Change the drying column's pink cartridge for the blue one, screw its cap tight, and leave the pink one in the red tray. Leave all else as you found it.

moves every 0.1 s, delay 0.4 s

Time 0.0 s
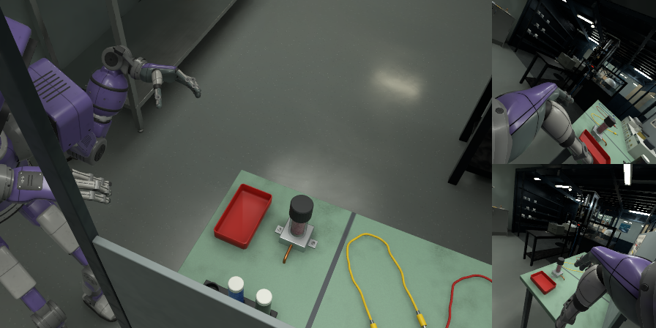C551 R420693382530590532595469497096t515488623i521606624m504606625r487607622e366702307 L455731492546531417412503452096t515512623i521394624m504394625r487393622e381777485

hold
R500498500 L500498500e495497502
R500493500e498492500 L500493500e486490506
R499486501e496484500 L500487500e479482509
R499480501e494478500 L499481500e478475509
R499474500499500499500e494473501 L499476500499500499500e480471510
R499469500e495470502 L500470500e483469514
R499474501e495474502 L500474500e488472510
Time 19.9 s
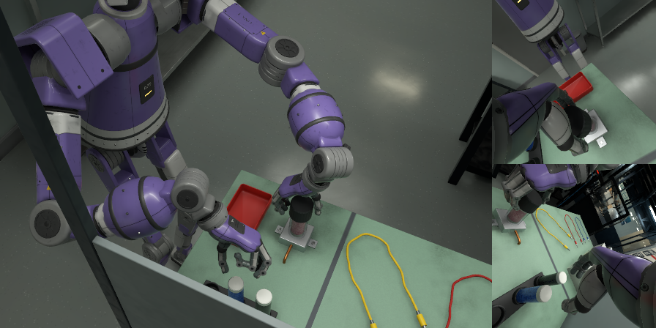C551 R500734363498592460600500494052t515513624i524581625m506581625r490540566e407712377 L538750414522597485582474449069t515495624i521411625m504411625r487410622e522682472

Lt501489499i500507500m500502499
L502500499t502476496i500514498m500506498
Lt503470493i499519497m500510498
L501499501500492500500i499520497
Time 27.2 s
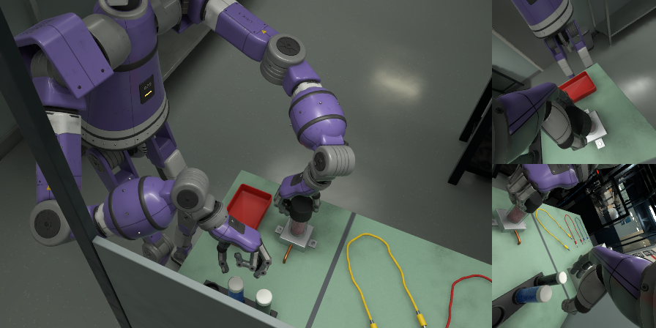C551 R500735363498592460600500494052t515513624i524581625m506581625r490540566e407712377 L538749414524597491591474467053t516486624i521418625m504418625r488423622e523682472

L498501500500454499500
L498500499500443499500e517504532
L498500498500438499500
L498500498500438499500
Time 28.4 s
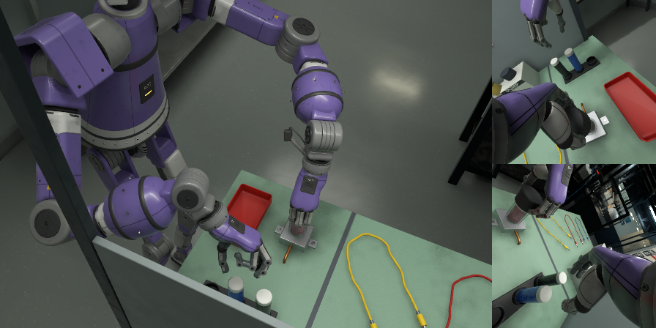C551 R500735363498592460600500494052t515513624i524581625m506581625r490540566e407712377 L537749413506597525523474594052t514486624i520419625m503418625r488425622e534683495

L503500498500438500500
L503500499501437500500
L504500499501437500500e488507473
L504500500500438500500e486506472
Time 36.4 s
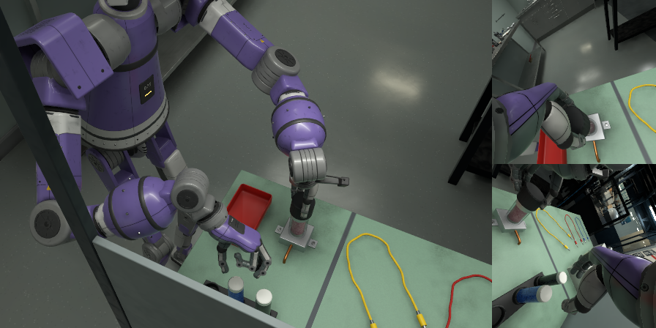C551 R500735363498592460600500494052t515513624i524581625m506581625r490540566e407712377 L539747413498597474490474404052t514485624i521419626m503418626r488424622e520690472

L503462499500506499500e514468503
L514470497498520495500e517465509
R500501501 L525487497496535492500e518476517
R504500505500498500500 L532498497496544491500e517487524
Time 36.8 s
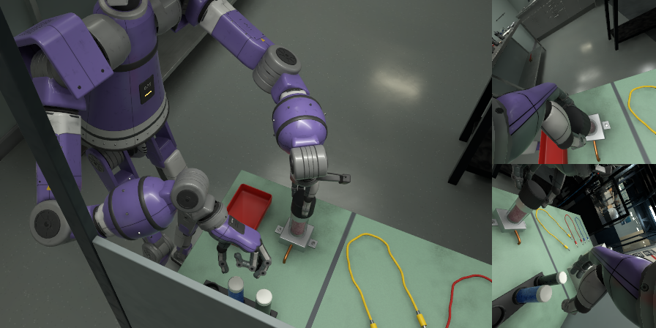C551 R500735363498592460600500494052t515513624i524581625m506581625r490540566e407712377 L540744413498597474490474404052t515485624i521419626m503418626r488424622e520689472

R509500512500496500500 L533501496495546490500e517492528
R517499524500493500500 L533502495494546488500e517498533
R525498535500490500500 L534501495493546487500
R531499544500487500500 L534502496493546487500
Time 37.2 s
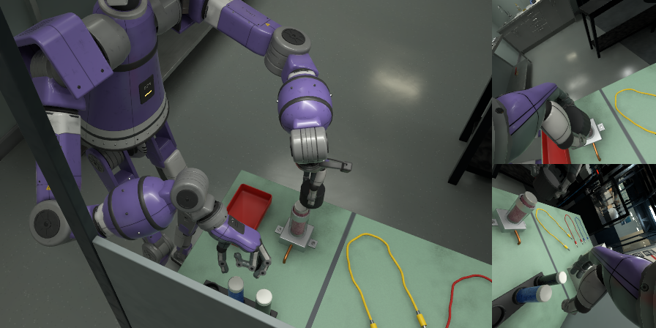C551 R500734363498592460600500494052t515513624i524581625m506581625r490540566e407712377 L545733412497596472463473411052t515485624i521419626m503418626r488424622e527677476

R534498548500485500500 L534501496492546487500
R535499549500485500500 L533502496492545487500
R535499549499485499500 L533502495491544486500e506503532
R532499545499486499500 L530502496491540487500e504502523
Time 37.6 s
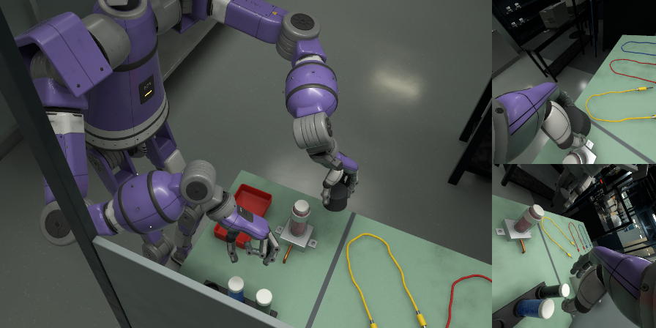C551 R507734372501592460600500503052t515513624i524581625m506581625r490540566e413714379 L558734410493595469413479455052t515485624i521419626m503418626r488424622e533676489

R527499539499488499500 L526501496492535488500e502501514
R524501534499490500500 L524501497493532489500
R519505527500493500500 L521500497493526491500
R516507521500495499500 L518499498494520492500
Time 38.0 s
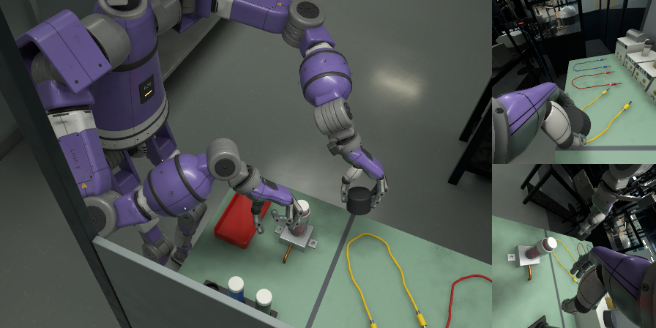C551 R521734392510591460597500524052t515513624i524581625m506581625r490540566e428716384 L572735408489593466402495519052t515485624i521419626m503418626r488424622e537677503

R513510519500496499500 L515500497495518493500
R512510517500497500500 L514500498496517493500
R509511514500498500500 L512501498496515494500
R506508508 L507501499497509496500
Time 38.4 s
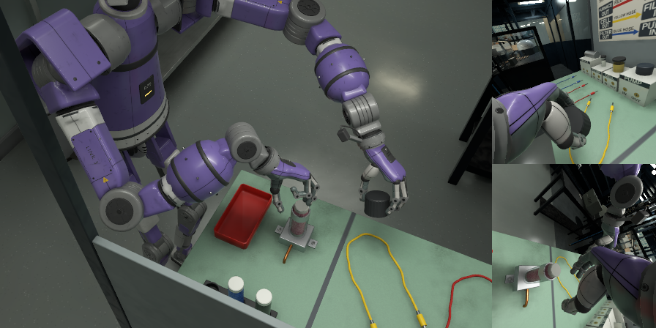C551 R532734406516591461593500538052t515513624i524581625m506581625r490540566e438716390 L581735407486592463421512560052t515485624i521419626m503418626r488424622e537677506

hold
Lt502468492i499521496m501512498
L500500500
Rt500501500i500499500m500499500
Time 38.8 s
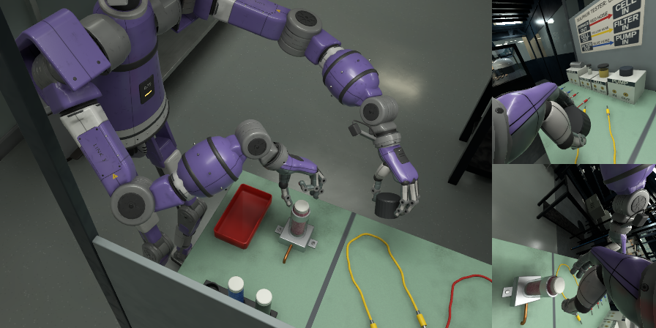C551 R537738413518591462591500542052t515513624i524581625m506581625r490540566e442717394 L587735406485591461439523576052t515485624i521419626m503418626r488424622e535684501

R500502500 L500501500500501500500
R500505499 L500500500
R501509499
R501513499m500499500
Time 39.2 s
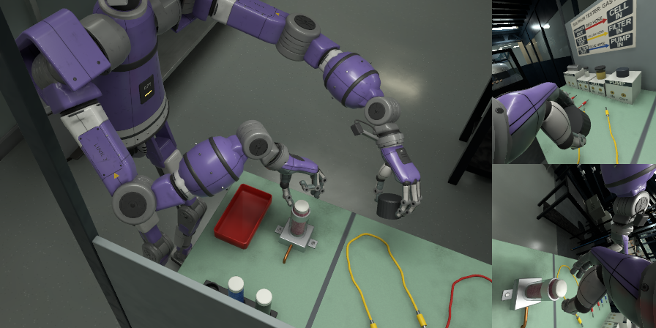C551 R537740414518591462591500542052t515513624i524581625m506581625r490540566e442718395 L588735406486591460442525577052t515485624i521419626m504418626r488424622e534685500

R500515500t500506500i500494500m500494500
R500515500t500512500i500488500m500488500
R500512501t500512500i500488500m500488500
R500509500t500501500i500499500m500499500
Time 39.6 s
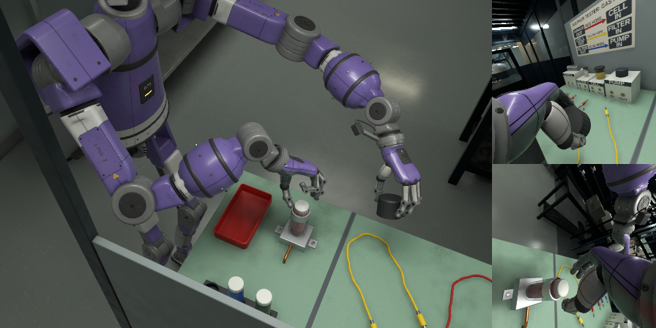C551 R538741414518591462591500542051t515514624i524580625m506580625r490540566e442718395 L588735406485591460442525578052t515485624i521419626m504418626r488424622e534686499

R500506500t501508498i499497499m500497498r500500499
Rt502521494i499492497m500492496r500500497
Rt503531489i498485495m499485494
Ri499486496r500500497
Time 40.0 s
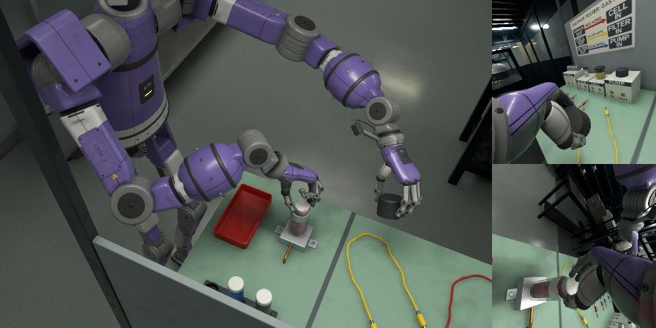C551 R538747414518591462591500542032t515523625i524570625m506569626r490540566e440720396 L588735406485591460442525578052t515485624i521419626m504418626r488424622e534685499

Rt503530489i498484496m499485495r500500497
R500495501m500486495
R500489502r500500497
R500476501
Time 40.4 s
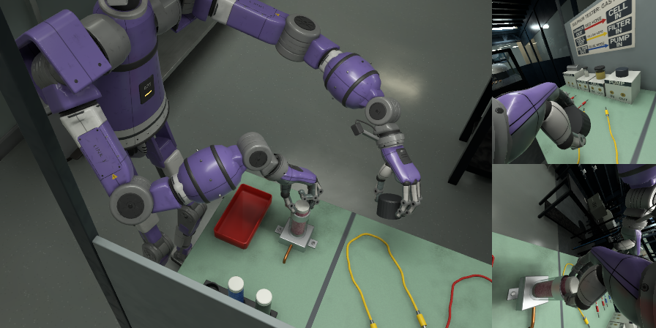C551 R538749414518591462591500542029t515525624i523569625m506569624r490540564e440720397 L588735406485591460442525578052t515485624i521419626m504418626r488424622e534685499

R500464501r500501497
R501456501
R501453500
R498454501r500501498
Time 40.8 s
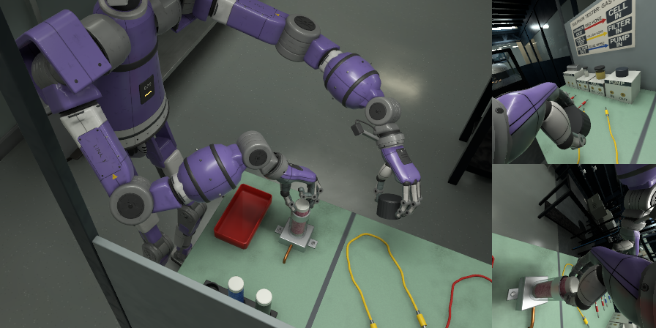C551 R537747414518591462591500542028t515525624i523569625m506568625r490540560e440720396 L588735406485591460442525578052t515485624i521419626m504418626r488424622e534686499

R495454501
R480465505501499501500
R460482511
R445499515502498502500
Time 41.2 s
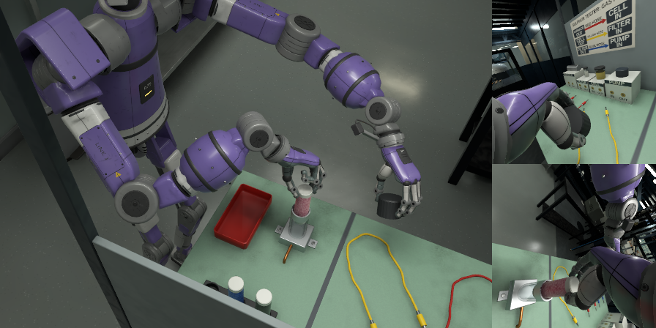C551 R538731414518591462591500542028t515526624i523569625m506569625r490541557e445715394 L588735406485591460442525578052t515485624i521419626m504418626r488424622e534685499

R441507517503498502500
R445519515
R451532514502499502500
R463543511
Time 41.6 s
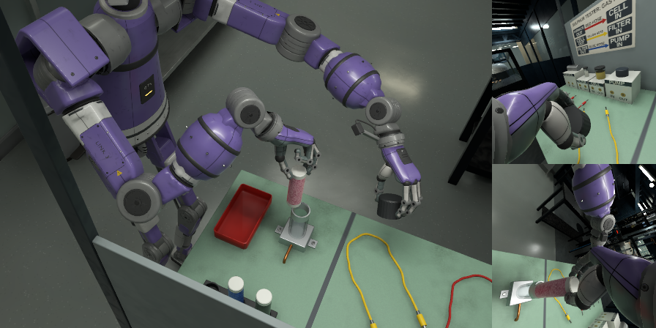C551 R529716417518591463590500543028t515526624i523569625m506569625r490542556e446711391 L588735406485591460442525578052t515485624i521419626m504418626r488424622e534685499

R476548507
R487540504
R493529502
R497515501
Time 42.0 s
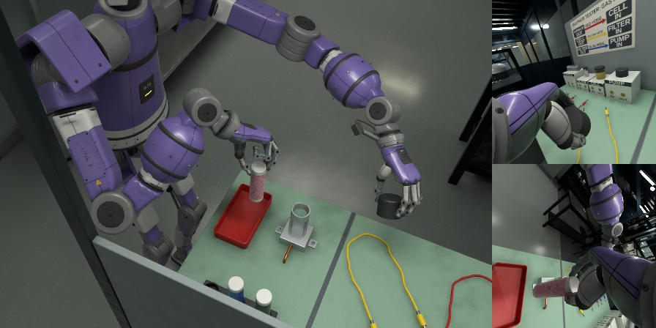C551 R507723423518592466589499545028t515526624i523569625m506569625r490542556e430719389 L588735406485591460442525578052t515485624i521419626m504418626r488424622e534685499

Rt502529490r500501500
hold
hold
R499504500500500499500
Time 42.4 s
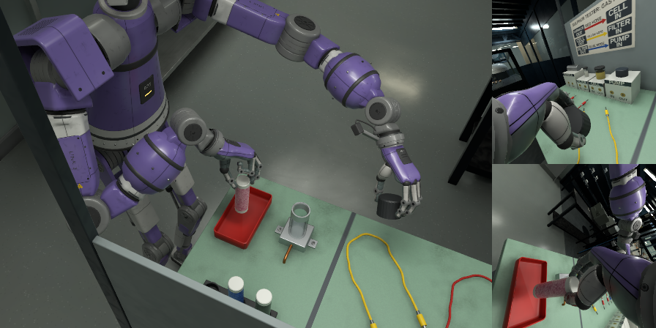C551 R500740425517593466589500545028t515526624i523569625m506569625r490542556e416725391 L588735406485591460442525578052t515485624i521419626m504418626r488424622e534685499

R499510500499499498500
R498519499498499497500
R499525499
R499526500499500499500
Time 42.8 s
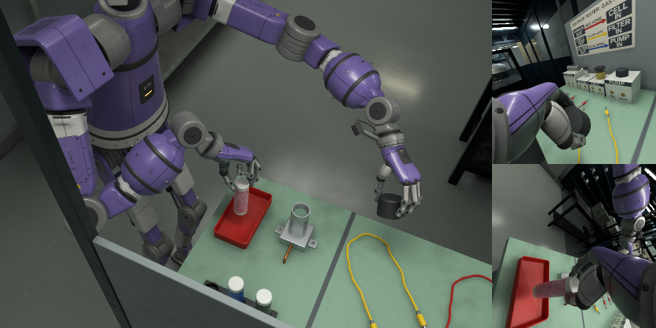C551 R500741425517593466589500545028t515526624i523569625m506569625r490543556e414725391 L588735406485591460442525578052t515485624i521419626m504418626r488424622e534685499

R500522500
R500515500
R500510500t502522493i499488497m500489496
R500505500t500508498i500496499m500496499
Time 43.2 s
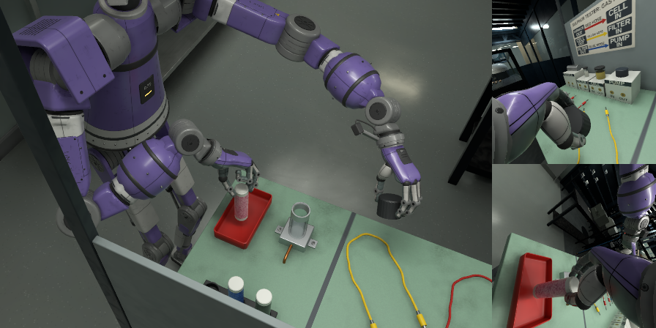C551 R499748425520592465589498546028t515526624i523569625m506569625r490543556e409726392 L588735406485591460442525578052t515485624i521419626m504418626r488424622e534685499

Rt500499500i500501500m500501500
Rt500499500i500502500
Rt501499500i500502500m500502500
Rt501498500i500502500m500502500
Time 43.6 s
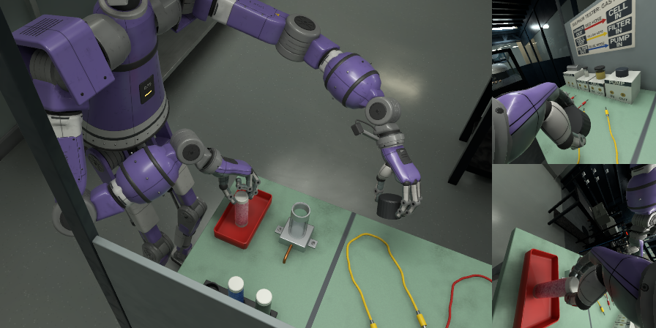C551 R499755425520591464589498546028t515525624i523569625m506569625r490543556e406727393 L588735406485591460442525578052t515485624i521419626m504418626r488424622e534685499

Rt501494500i500505500m500506500r500499502
Rt500489500i500510500m500511500r500499505
Rt500491500i500508500m500508500r500497506
Rt500495500r500498506
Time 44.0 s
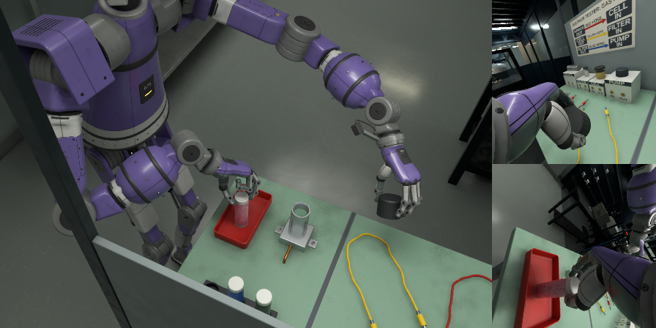C551 R499756425520591464589498546033t514523624i524571625m506571625r490543556e406727393 L588735406485591460442525578052t515485624i521419626m504418626r488424622e534686499

Rr500499505
hold
Rr500500502
hold
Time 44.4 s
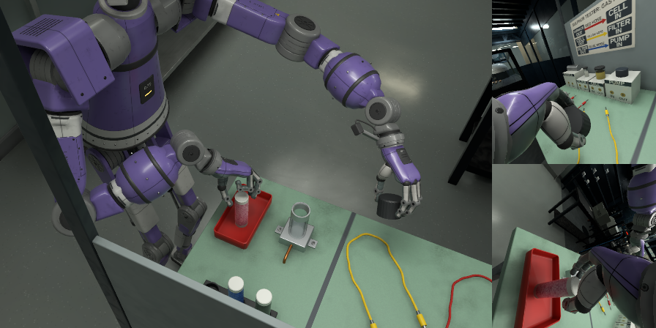C551 R499756425520591464589498546051t515514624i524580625m506580625r490541560e406727393 L588735406485591460442525578052t515485624i521419626m504418626r488424622e534685499

Rr500500501
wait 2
R500493500
R500485500
R500475498
R500469493500501500500
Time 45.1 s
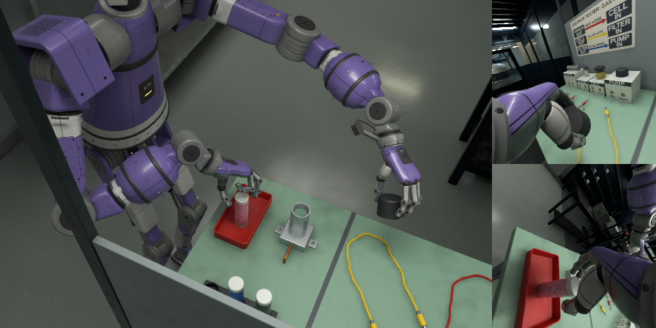C551 R499756425520591464589498546053t515512624i524581625m506581625r490540566e406727393 L588735406485591460442525578052t515485624i521419626m504418626r488424622e534685499

R500471478500504500500
R499479461500506501500
R499489447501508501500
R499496440501509501500
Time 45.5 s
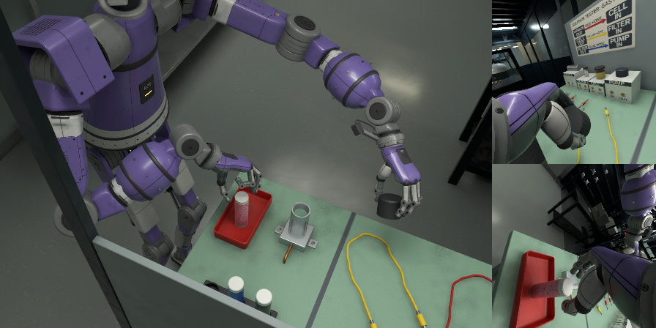C551 R499748424520591465589498546053t515512624i524581625m506581625r490540566e408726392 L588735406485591460442525578052t515485624i521419626m504418626r488424622e534685499

R499500438500509500500
R499501439499509500500
R498501439499509500500
R499502438500509501500
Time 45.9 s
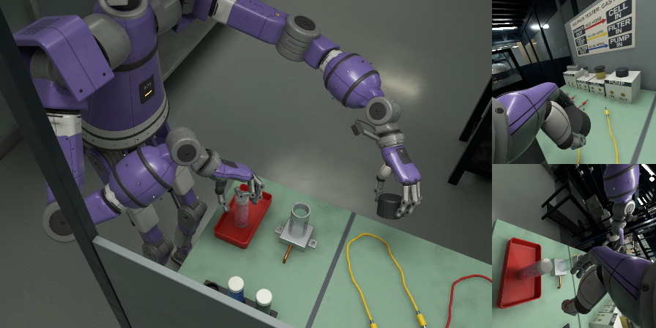C551 R499741407516592464593499537053t515512624i524581625m506581625r490540566e407721385 L588735406485591460442525578052t515485624i521419626m504418626r488424622e534685499

R499507443500508500500
R499513451499506500500
R498515468
R499513481
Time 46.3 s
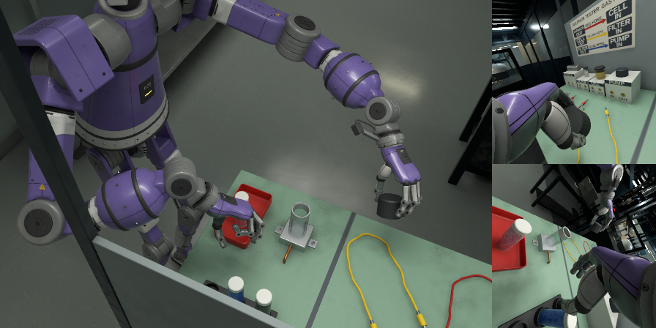C551 R498741381511592461597499525053t515512624i524581625m506581625r490540566e400713378 L588735406485591460442525578052t515485624i521419626m504418626r488424622e534686499

R500508492
hold
hold
R500500501
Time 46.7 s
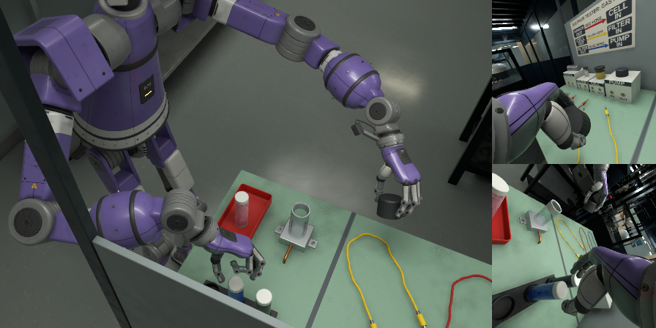C551 R498746364508592461598500519053t515512624i524581625m506581625r490540566e398709375 L588735406485591460442525578052t515485624i521419626m504418626r488424622e534685499

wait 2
R500501501500502500500t500501500i500499500m500499500
R500503502500503500500
R500505504501505500500
R500507505501506500500t500503500i500497500m500498500
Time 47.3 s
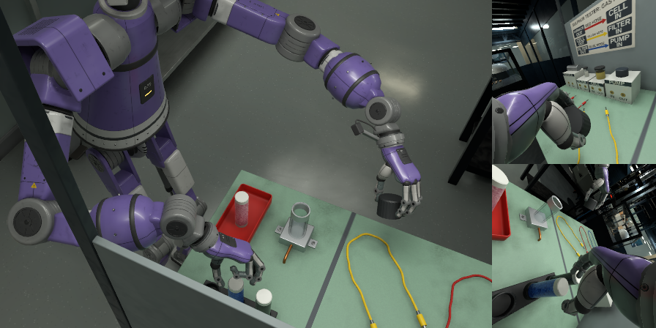C551 R498747362508591460598500519053t515512624i524581625m506581625r490540566e397710375 L588735406485591460442525578052t515485624i521419626m504418626r488424622e534685499

R500511503500504500500t500509500i500492500m500492500
R500513501t500512500i500488500m500488500
R500511500t500511500i500488500m500488500
R500508500t500501500i500499500m500499500
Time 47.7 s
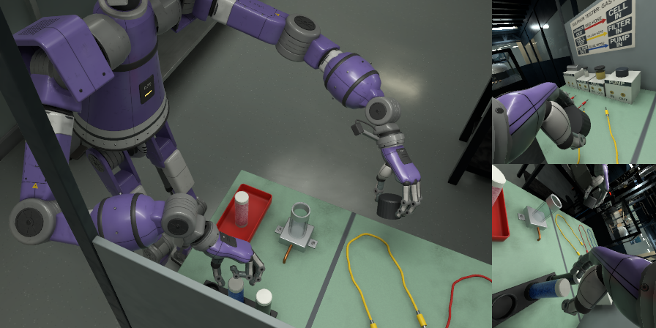C551 R498749363506592461599500515052t515513624i524580625m506580625r490540566e398711376 L588735406485591460442525578052t515485624i521419626m504418626r488424622e534685499

Rt501512497i499496499m500496498r500500498
Rt503525493i499491497m500491496r500500497
Rt503530490i498486496m500486495
Ri498486496r500500497
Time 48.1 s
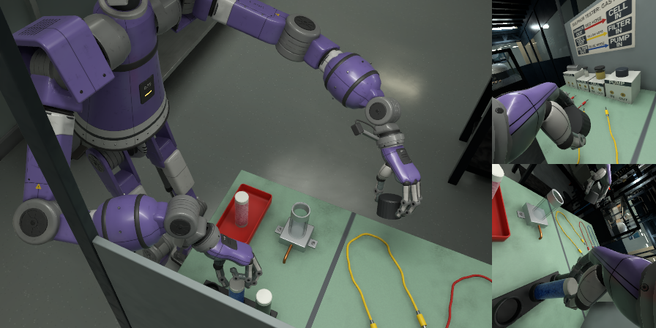C551 R498753364505592460599500511031t515523624i524569625m506569625r490540566e398713378 L588735406485591460442525578052t515485624i521419626m504418626r488424622e534685499

R500499500t503529490i498483495m499484494r500500497
R500494500
R500485500r500500497
R500470500i498485495
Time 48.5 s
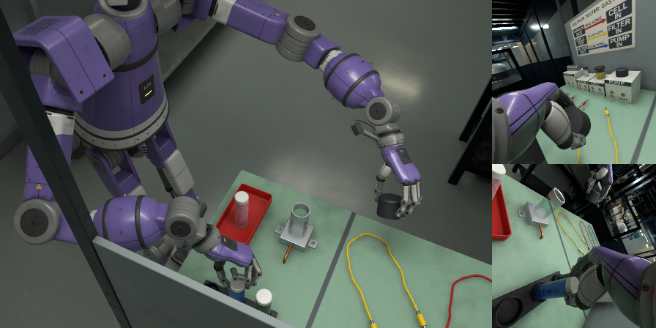C551 R498754364505592460599500511028t515526624i524569625m506570625r490540563e398714379 L588735406485591460442525578052t515485624i521419626m504418626r488424622e534685499

R501456500
R504445504t504530489r500501498
R508444511500498500500
R516450523500495500500
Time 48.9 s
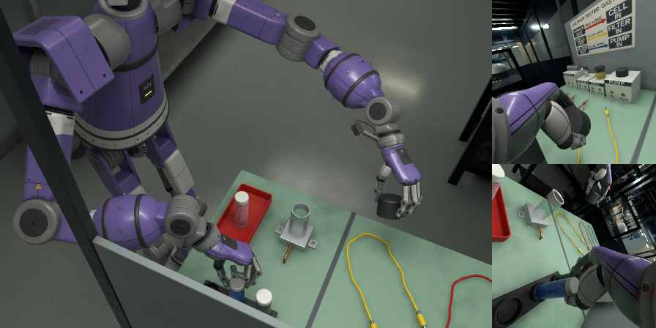C551 R498752364505592461599500511028t515525624i524568625m505569625r490540560e398713378 L588735406485591460442525578052t515485624i521419626m504418626r488424622e534685499

R525460534500492500500t503530489i497485496r500501498
R532474543500490500500
R535485546499490500500
R536491548499490500500
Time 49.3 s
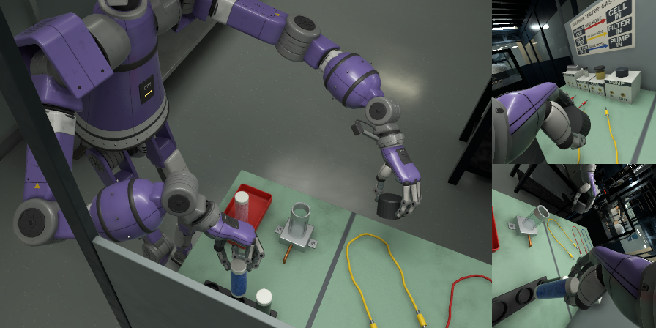C551 R499731366505592460599499512028t515525624i524567625m505568625r490541558e402707373 L588735406485591460442525578052t515485624i521419626m504418626r488424622e534685499

R536492550499489500500
R535495549499489500500
R536497549499490499500
R534500544499493499500
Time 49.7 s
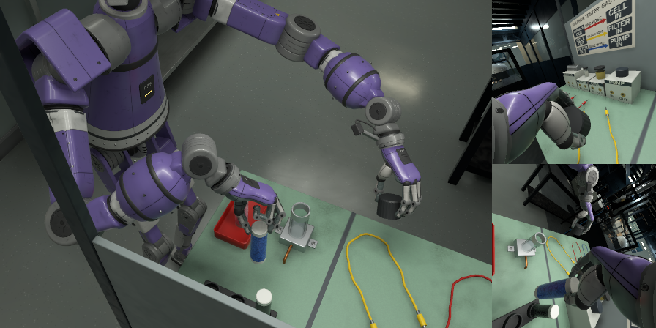C551 R511719382510591461597500525028t515525624i523568625m505569625r490542556e420707374 L588735406485591460442525578052t515485624i521419626m504418626r488424622e534685499

R530504539500496499500
R522505529
R513504518
R506502508
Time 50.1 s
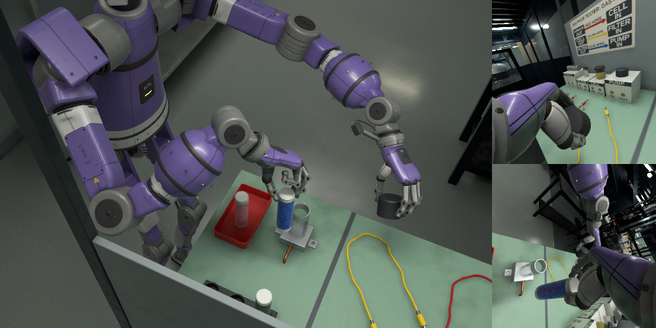C551 R526717403516591461592500539028t515525624i523568625m505569625r490542556e439707382 L588735406485591460442525578052t515485624i521419626m504418626r488424622e534685499

R502501502t502530489m501485495r500501500
hold
R500499500
hold
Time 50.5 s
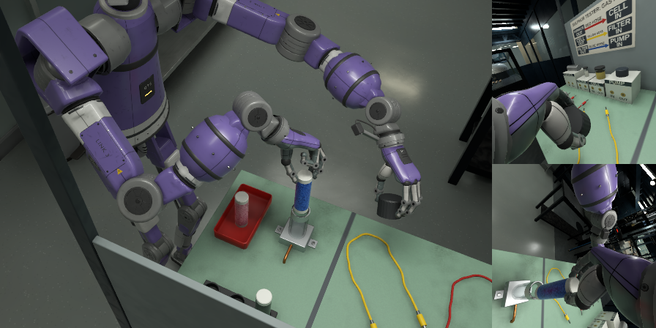C551 R536719415518591462591500542028t515525624i523568625m505569625r490542556e449707389 L588735406485591460442525578052t515485624i521419626m504418626r488424622e534685499

R500500499t502529490m500485494
R500501497501500501500
R501503496503500501500
R501504495504500501500t502528491i498486496m500486495 Lt504468492
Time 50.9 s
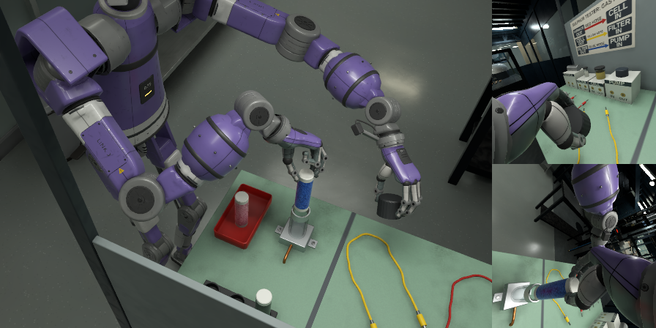C551 R537719416518591462591500542028t515525624i523568625m506569625r490543556e449707390 L588735406485591460442525578052t515485624i521419626m504418626r488424622e534685499

R501506496504500501500
R500507497503500501500
R500510499t502527491
R500515500t502526491
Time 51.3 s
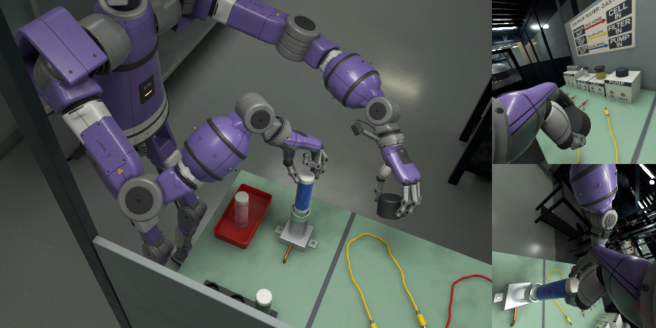C551 R537720415517592464591499542028t515525624i523568625m506569625r490543556e449707390 L588735406485591460442525578052t515485624i521419626m504418626r488424622e534685499

R500523500i499487496m499487495
R500530500
R499535500
R499537500
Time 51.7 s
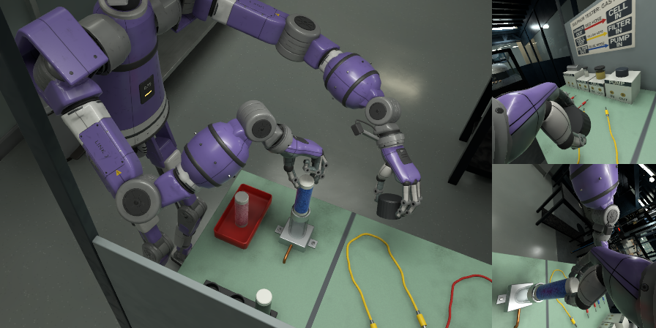C551 R537723414516593467591499542028t514525624i523568625m506569625r490543556e448709390 L588735406485591460442525578052t516485624i521419626m504418626r488424622e534685499

R500534500
R500531500
R500522500
R500513500t502521494i498490497m500490496
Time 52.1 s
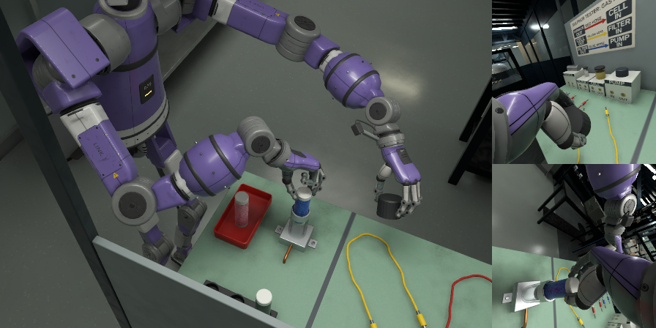C551 R537736414516593467591499542028t514525624i524568625m505569625r490543556e444713391 L588735406485591460442525578052t516485624i521419626m504418626r488424622e534685499

R500506500t500507498i499497499m500496499 Lt502468492
Rt500499500i500501500m500501500
Rt500499500
R500501500t500499500i500502500m500502500
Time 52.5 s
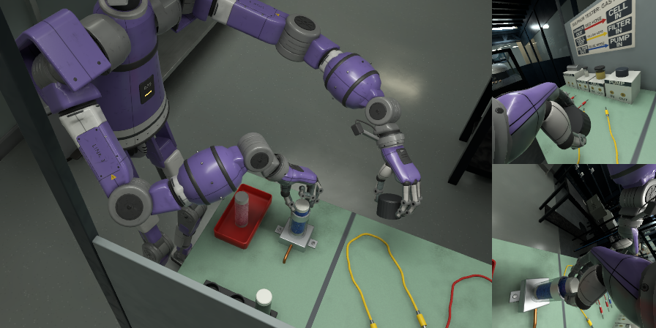C551 R537748414516593467591499542028t514525624i524568625m505569625r490543556e440718393 L588735406485591460442525578052t516485624i521419626m504418626r488424622e534685499

Rt500499500i500503500m500503500
Rt500495500i500507501m500506500r500499502
R500501500t501489500i500515501m500510500r500499505
Rt501491500i500511500r500497506
